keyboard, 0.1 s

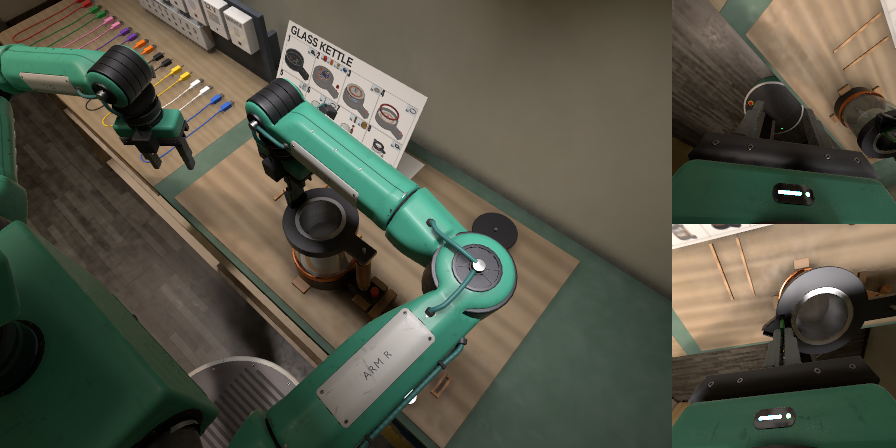R -117 673 483, 0 100 0, 73 0 -69, 4. L -358 643 535, 1 100 -1, 100 -1 -9, 59. Base. Camera 916, -5 86 51, 100 6 0

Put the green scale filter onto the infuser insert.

R> f1 x3
